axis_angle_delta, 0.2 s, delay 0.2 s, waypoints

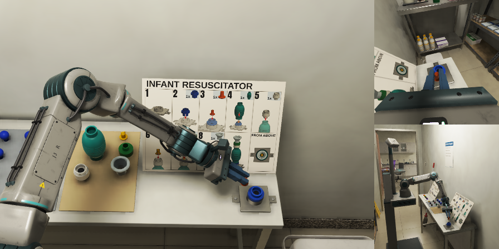R 440 -508 98, -18 -82 -55, -98 22 -1, 11. Camera -250 -292 1188, 63 -4 -77, -2 -100 4

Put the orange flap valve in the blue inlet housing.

position: 0.0 -0.3 -0.1; rotation: -0.17 -0.15 0.97 0.7; gripper: 0.0
